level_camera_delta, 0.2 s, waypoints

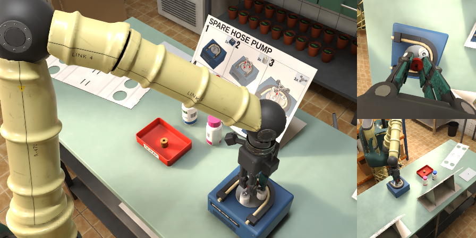R 145 801 512, -1 100 1, 78 0 62, 26. Camera 956, -4 74 67, 100 5 0

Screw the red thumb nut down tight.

R500500500499541500491
